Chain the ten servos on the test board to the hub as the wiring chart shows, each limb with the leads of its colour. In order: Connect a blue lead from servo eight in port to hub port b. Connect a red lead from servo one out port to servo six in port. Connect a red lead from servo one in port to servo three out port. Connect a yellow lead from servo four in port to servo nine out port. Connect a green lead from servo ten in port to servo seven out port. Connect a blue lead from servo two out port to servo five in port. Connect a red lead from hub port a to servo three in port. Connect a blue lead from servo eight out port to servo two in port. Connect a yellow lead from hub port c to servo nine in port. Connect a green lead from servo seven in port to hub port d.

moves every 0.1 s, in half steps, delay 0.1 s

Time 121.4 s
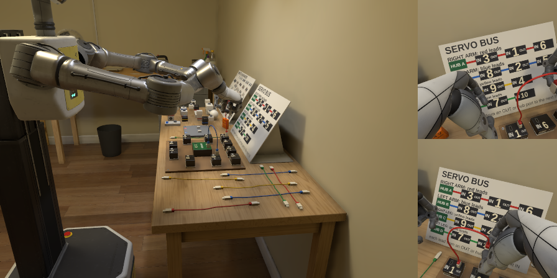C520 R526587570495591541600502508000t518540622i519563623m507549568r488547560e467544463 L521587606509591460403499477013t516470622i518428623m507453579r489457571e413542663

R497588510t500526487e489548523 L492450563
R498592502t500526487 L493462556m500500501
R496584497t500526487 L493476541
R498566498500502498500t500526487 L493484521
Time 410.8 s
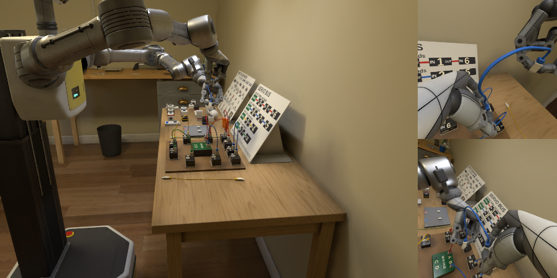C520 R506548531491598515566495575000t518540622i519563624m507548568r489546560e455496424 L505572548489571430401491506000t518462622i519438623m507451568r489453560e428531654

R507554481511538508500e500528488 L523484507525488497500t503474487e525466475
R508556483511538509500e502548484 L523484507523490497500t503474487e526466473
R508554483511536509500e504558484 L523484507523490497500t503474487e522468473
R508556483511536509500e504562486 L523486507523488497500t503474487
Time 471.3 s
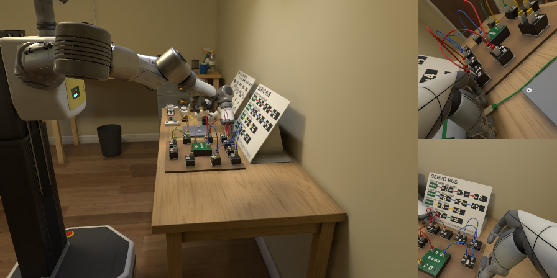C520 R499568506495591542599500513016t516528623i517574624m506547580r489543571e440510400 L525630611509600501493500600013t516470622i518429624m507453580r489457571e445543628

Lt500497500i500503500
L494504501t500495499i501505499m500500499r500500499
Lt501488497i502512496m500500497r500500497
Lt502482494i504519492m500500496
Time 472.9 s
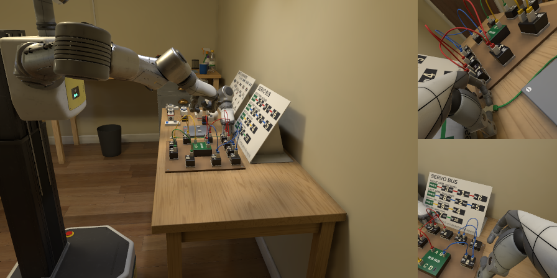C520 R499568506495591542599500513016t516528623i517574624m506547580r489543571e440510400 L525630611509600501493500600000t518461621i528439622m507453572r489456563e445544627

L494498501i495516491m500499498r500499498
L494492501
L494484499e497500506
L494480497i502516491m500499498r500499499e497500506
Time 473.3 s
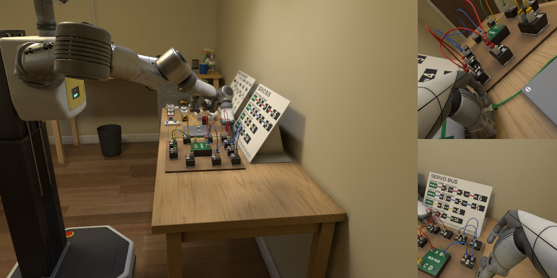C520 R499568507495591542599500513016t516528623i517574624m506547580r489543571e440510400 L525630611509600501493499600000t518461621i520438622m507453569r489455561e445544628

L494482501e498502502
L494486499e500508498
L496492499e501512494
hold
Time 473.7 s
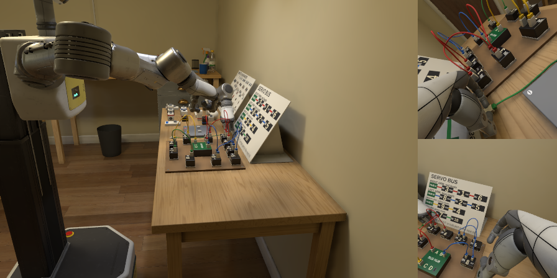C520 R499568507495591542599500513016t516528623i517574624m506547580r489543571e440510400 L525627611509600501493499600000t518461622i519438622m507452567r489454560e444541630

hold
hold
L494494499
L494488499500500498500
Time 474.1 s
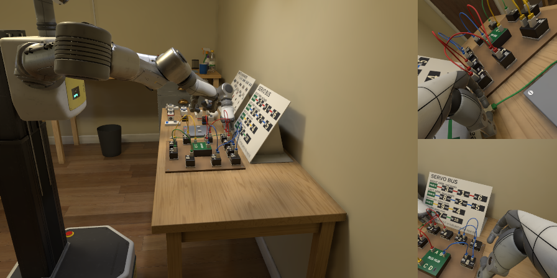C520 R499568507495591542599500513016t516528623i517574624m506547580r489543571e440510400 L525627611509600501493499600000t518461622i519438622m507452567r489454560e444542630

L494478499499500496500e494494513
L494470501499498494500
L492462503499494494500
L490450501497490490500
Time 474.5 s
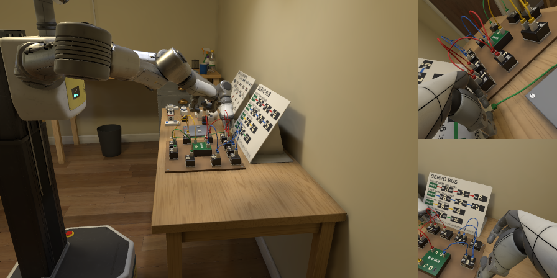C520 R499568507495591542599500513016t516528623i517574624m506547580r489543571e440510400 L525623611512599501492500600000t518461622i519438622m507452567r489454560e443538634

L486440498498486486500
L482436498496482481500
L482432500497476479500
L480432499494474481500
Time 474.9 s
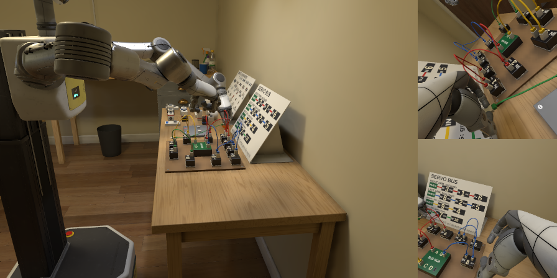C520 R499568507495591542599500513016t516528623i517574624m506547580r489543571e440510400 L523609611524597502479503598000t518461622i519438622m507452567r489454560e433521649

L482442498494474485500
L486456498496478487500
L490466499495482489500
L490464499495480491500
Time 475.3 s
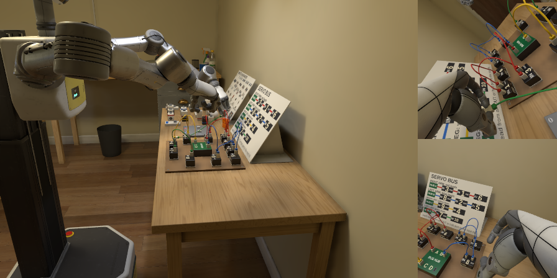C520 R499568507495591542599500513016t516528623i517574624m506547580r489543571e440510400 L521600611532595504465508593000t518461622i519438622m507452567r489454560e426515656

L484452498493474491500
L478438497491466489500
L468436498489464491500
L460440497489464494500
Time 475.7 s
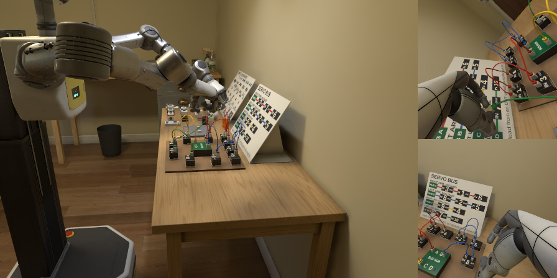C520 R499568507495591542599500513016t516528623i517574624m506547580r489543571e440510400 L518590610537592506448515584000t518461622i519438622m507452567r489454560e418509662

L448448495488464498500
L436454494490464501500
L422460492490466503500e450452516
L416464493489468505500e450458514
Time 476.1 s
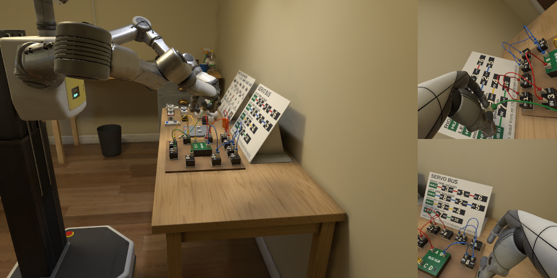C520 R499568507495591542599500513016t516528623i517574624m506547580r489543571e440510400 L507580610537593509428522566000t518461622i519438622m507452567r489454560e408499666

L416470493489466507500e452468514
L424472494489466509500e456482514
L436476494489468509500e466492512
L450472494491468507500e477488505
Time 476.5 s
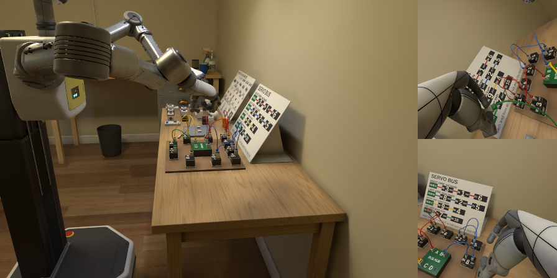C520 R499568507495591542599500513016t516528623i517574624m506547580r489543571e440510400 L491573608531595509414524545000t518461622i519438622m507452567r489454560e397492670

L468464496493466505500
L482454498496466503500
L492442497496468503500
L496430497496468501500
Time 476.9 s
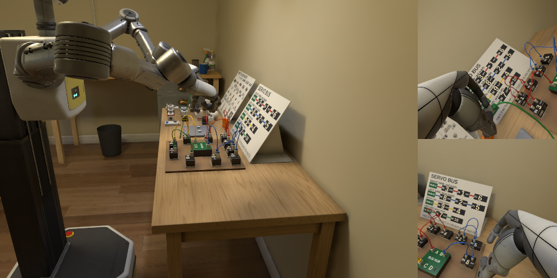C520 R499568507495591542599500513016t516528623i517574624m506547580r489543571e440510401 L485566608526596510405523522000t518461622i519438622m507452567r489454560e392489670

L500422498496468501500
R498498502 L501416496497466504500e508442469
R497500504 L503414496497468506500e509434461
R497500506 L503412494499468508500e509436461
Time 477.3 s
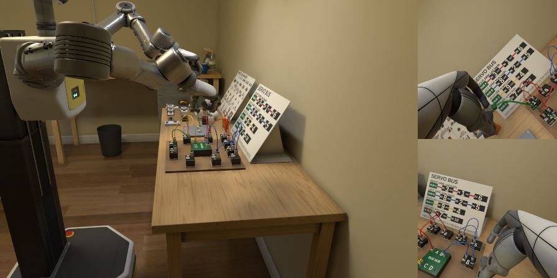C520 R499568507495591542599500513016t516528623i517574624m506547580r489543571e440510401 L484551608521597512402521499000t518461622i519438622m507452567r489454560e392480667

R495500509 L503414490499472510500e512440457
R494500511 L506414487498474512500e512438455
R494502513 L506416483498480512500e512442453
R494502515 L505418478498484512500e512446453
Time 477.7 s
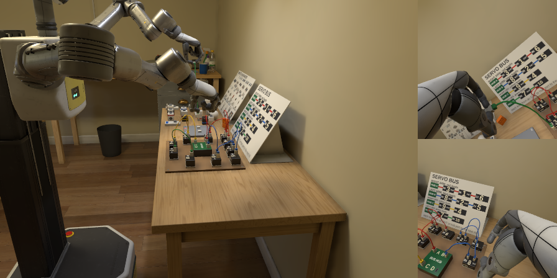C520 R498568509495591542599500513016t516528623i517574624m506547580r489543571e441511402 L484534607512599513403514479000t518461622i519438622m507452567r489454560e392468659

R493502519 L504422472499490510500e512452455
R493502521 L504428468499494508500e512458457
R493502521500498500500 L504440466497498506500
R493502519 L505448462497500506500
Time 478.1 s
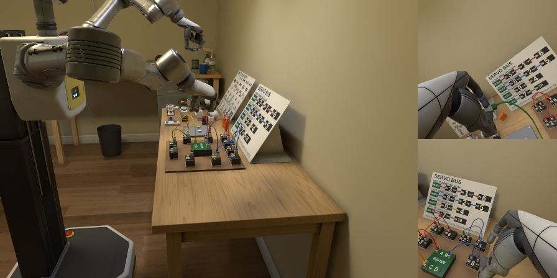C520 R497569513495591542599500513016t516528623i517574624m506547580r489543571e444512404 L485519601504599512404507473000t518461622i519438622m507452567r489454560e393459651

R493502519 L505462458499504504500
R491504521 L506474452499506504500
R493502521 L505488448499508504500
R493502521 L505494444497508504500
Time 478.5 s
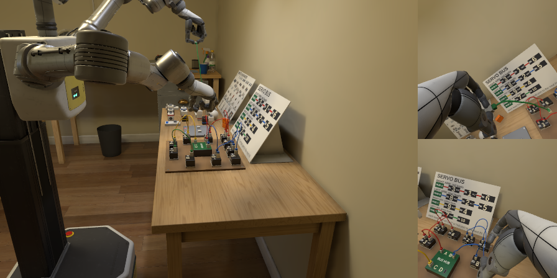C520 R496570517494591542599500513016t516528623i517574624m506547580r489543571e446513407 L487513592501599511403503476000t518461622i519438622m507452567r489454560e396454644

R493502521 L506498442498506502500e529484459
R493502519 L506498440498506502500e530484456
R493502519 L506498440500506502500e530486457
R493502519 L504500440500508500500e531492462
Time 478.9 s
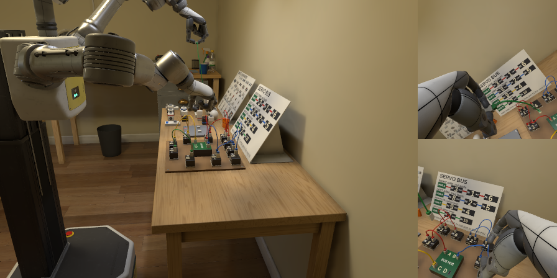C520 R495571521494591542599500513016t516528623i517574624m506547580r489543571e449515410 L488513580499600510402501480000t518461622i519438622m507452567r489454560e401450637

R493502521 L505500444498508500500e529494465
R493502523 L505502448498506500500
R493502521 L504506454498504500500
R493502519 L503510460498504500500
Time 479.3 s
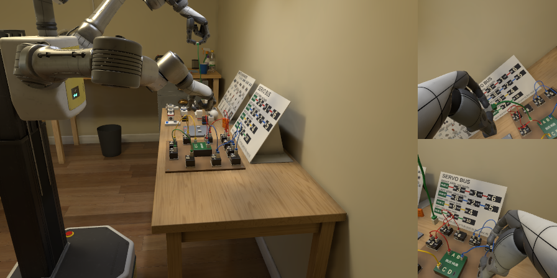C520 R494571525494591542599500513016t516528623i517574624m506547580r489543571e452516413 L490513568499600510401501485000t518461622i519438622m507452567r489454560e406448629

R491502519 L503512464
R493502519 L500512468498502500500
R494502517 L500514472498502500500
R494500515 L501514478
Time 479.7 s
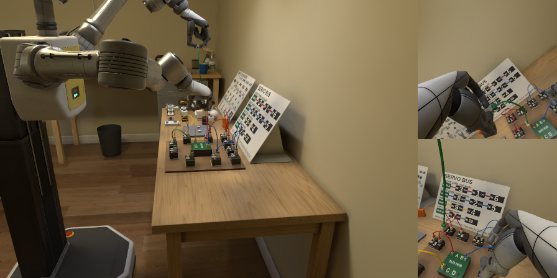C520 R494572529494591542599500513016t516528623i517574624m506547580r489543571e454518416 L491516561499600509401500487000t518461622i519438622m507452567r489454560e410448624

R494500511e507498509 L500512482
R497500510 L500508486
R497500508 L497504492
L499502496e506498489
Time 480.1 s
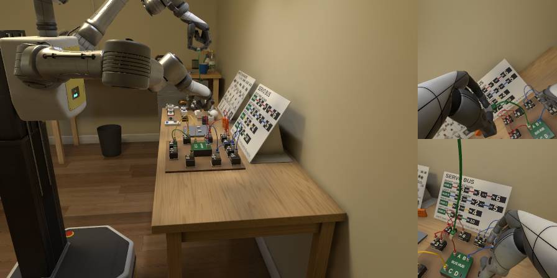C520 R493573531494591542599500513016t516528623i517574624m506547580r489543571e456518418 L491519557499600508401500487000t518461622i519438622m507452567r489454560e413449621

hold
R496498501
hold
hold
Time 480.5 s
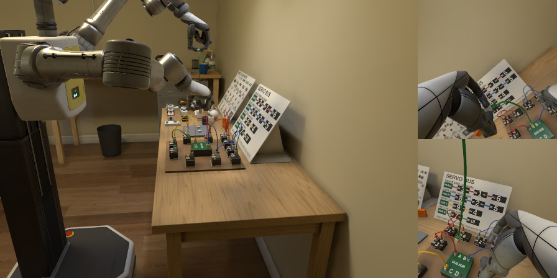C520 R493573531494591542599500513016t516528623i517574624m506547580r489543571e456518419 L492519557499600508401500487000t518461622i519438622m507452567r489454560e413448620

hold
hold
R498498502
L498500502
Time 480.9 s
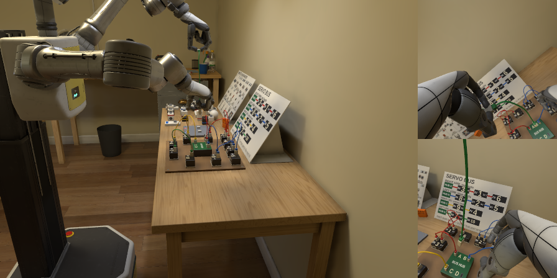C520 R493573531494591542599500513016t516528623i517574624m506547580r489543571e456518419 L492519557499600508401500487000t518461622i519438622m507452567r489454560e413448620

hold
hold
hold
hold
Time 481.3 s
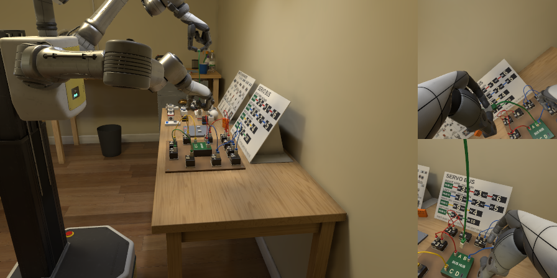C520 R493573532494591542599500513016t516528623i517574624m506547580r489543571e456518419 L492519557499600508401500487000t518461622i519438622m507452567r489454560e413449620

hold
hold
hold
hold
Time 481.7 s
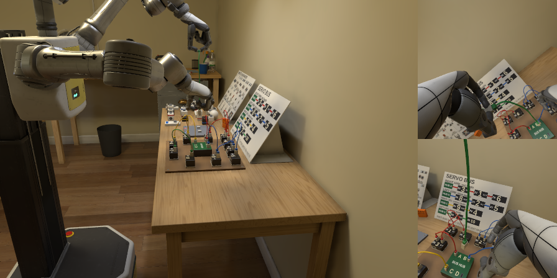C520 R493573532494591542599500513016t516528623i517574624m506547580r489543571e456518419 L492519557499600508401500487000t518461622i519438622m507452567r489454560e413449620

hold
hold
hold
hold
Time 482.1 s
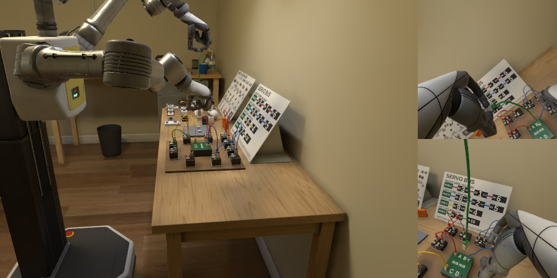C520 R493573532494591542599500513016t516528623i517574624m506547580r489543571e456518419 L492519557499600508401500487000t518461622i519438622m507452567r489454560e413449620

hold
hold
hold
hold
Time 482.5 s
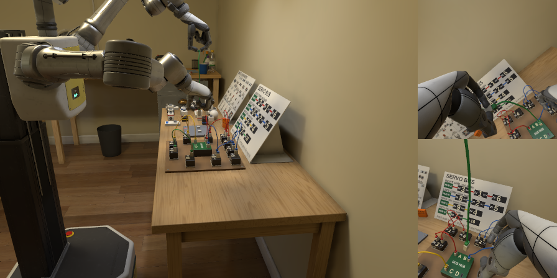C520 R493573532494591542599500513016t516528623i517574624m506547580r489543571e456518419 L492519557499600508401500487000t518461622i519438622m507452567r489454560e413449620

hold
hold
hold
hold
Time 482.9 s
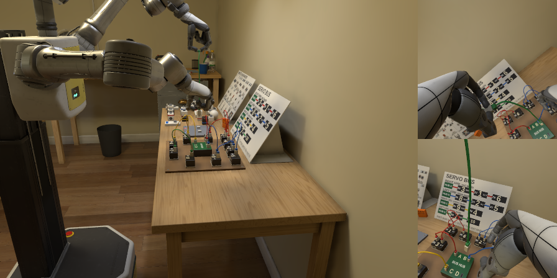C520 R493573532494591542599500513016t516528623i517574624m506547580r489543571e456518419 L492519557499600508401500487000t518461622i519438622m507452567r489454560e413449620

hold
hold
hold
hold
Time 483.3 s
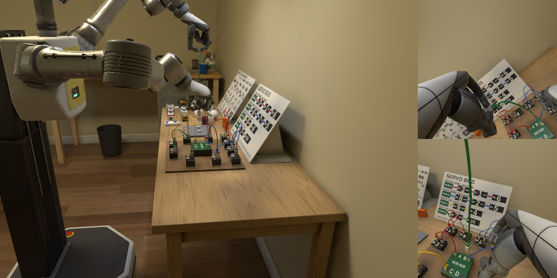C520 R493573532494591542599500513016t516528623i517574624m506547580r489543571e456518419 L492519557499600508401500487000t518461622i519438622m507452567r489454560e413449620

R497504508502504500500
R494510513502510500500
R493518523504516501500 L498498502
R494522533504520501500
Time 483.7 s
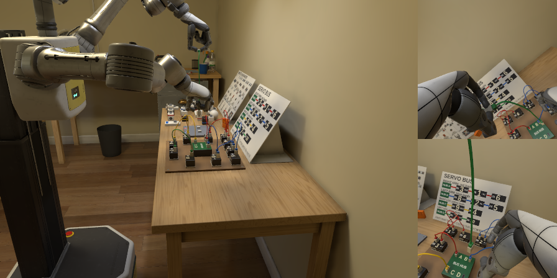C520 R493574533496590543600500509016t516528623i517574624m506547580r489543571e457520420 L492519557499600508401500487000t518461622i519438622m507452567r489454560e413449620

R495522538502516500500
R495516536502510500500
R496510528
R498504518500502498500
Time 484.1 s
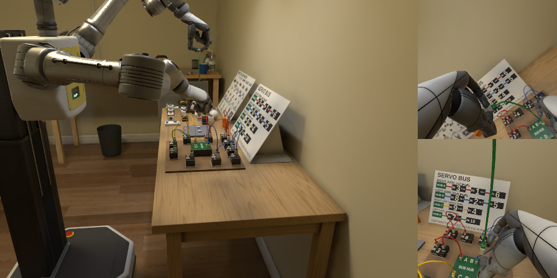C520 R492578540500589545600501499016t516528623i517574624m506547580r489543571e461526428 L492519557499600508401500487000t518461622i519438622m507452567r489454560e413449620

R499500508
hold
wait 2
R496498497498500500500
R497498496t500502500i500498500
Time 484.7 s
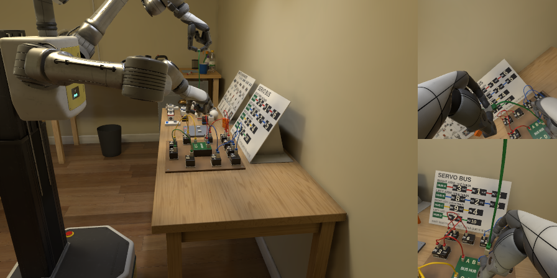C520 R493579542501589545600500499016t516528623i517574624m506547580r489543571e463527431 L492519557499600508401500487000t518461622i519438622m507452567r489454560e413449620

R497498496498500500500t501506500i501495500
hold
Rt501506500i501495500
Rt501506500i500495500
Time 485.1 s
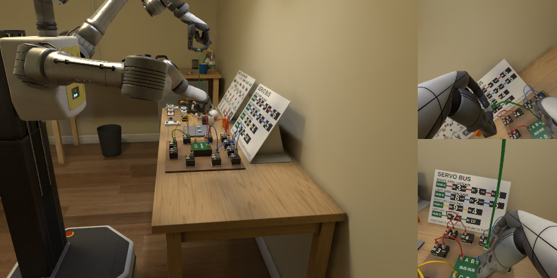C520 R492579541501590544600500499009t517533623i518570624m506546580r489543571e463527430 L492519557499600508401500487000t518461622i519438622m507452567r489454560e413449620

Rt501506500i500495500
Rt501506500i500495500
Rt501506500i501494500
Rt501510496i502490495m500501499r500500499
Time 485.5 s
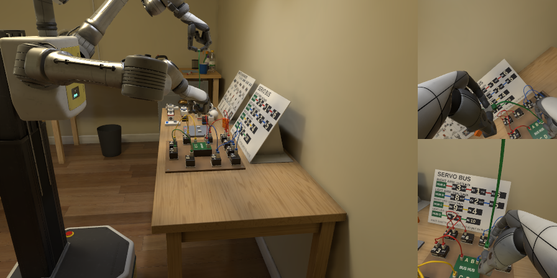C520 R492579541501590544600500499000t518540623i518566625m506546579r489543571e463527430 L492519557499600508401500487000t518461622i519438622m507452567r489454560e413449620

Rt502519490i504480488m501500497r500500497
Rt503527485i505474482m501500496
Rt503526486i505475484r500500497
Rt503527486m500500497r500500497
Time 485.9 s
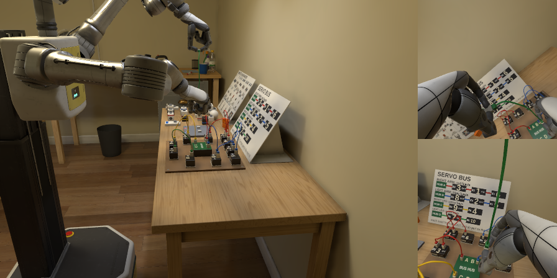C520 R492579541501590544600500499000t518541622i519564623m507547575r489543568e463527430 L492519557499600508401500487000t518461622i519438622m507452567r489454560e413449620

Rt503527486i505475484m500500497r500500497
Rt503527486m500500497r500501497
R498498500t503527486m500500497r500501497
R501490492498498500500t503527486m500500497r500501497e501484494 L497504506498500500500
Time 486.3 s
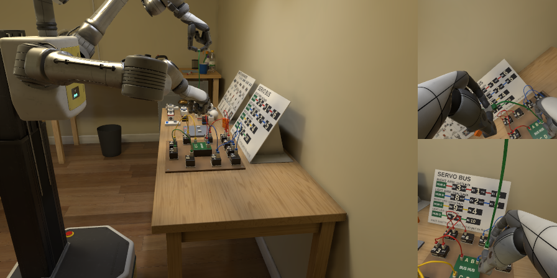C520 R492579541501590544600500499000t518541622i519564623m507547572r489544564e463527430 L492519557499600508401500487000t518461622i519438622m507452567r489454560e413449620

R502478482496496499500t503527486m500501497e494468485 L496510512492500499500
R504460466494492499500t503527486r500501498 L495524524486500498500
R510442451490488499500t503527486m500501498 L494534533478500497500
R511428443486486498500t503527486m500501499r500502499 L493548537472500496500
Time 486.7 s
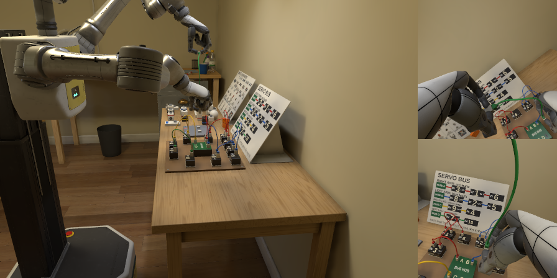C520 R493574536499591541600500503000t518541622i519564623m507548569r489545561e461521427 L491523560500600502401500487000t518461622i519438622m507452567r489454560e413450625

R511416447484486498500t503527486 L493558535468500496500
R507410465480490499500t503527486 L494576528466500496500
R504404484476492499500t503527486e487406519 L498588516464500495500
R499400506472496498500t503527486e498402544 L499602504464500495500
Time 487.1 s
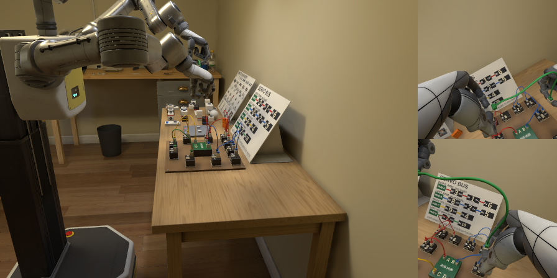C520 R496557526497595530599499511000t518541622i519564623m507548568r489547560e455506419 L491536565503598480401500487000t518461622i519438622m507452567r489454560e412461640

R495400520470498496500t503527486e504410561 L501608494462500495500
R494404528470500496500t503527486e507418569 L499608480462502495500
R494414529474500497500t503527486e505430571 L500602468464500495500
R492426529480500497500t503527486e502442565 L502594454468500496500
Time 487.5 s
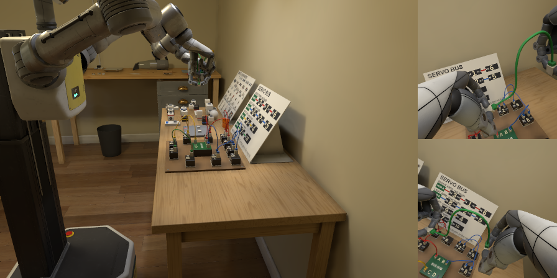C520 R496538529499599511599499513000t518541622i519564623m507548568r489547560e454487429 L491557561505590457401500487000t518461622i519438622m507452567r489454560e417482652

R493440525484500498500t503527486 L505582448472500494500
R496456518488500498500t503527486 L504560452478500495500t504484494i502514493
R496470512492500499500t503527486 L503542464484500498500t503489496i502510495
R495484505t503527486 L503520480t501496499i501504499
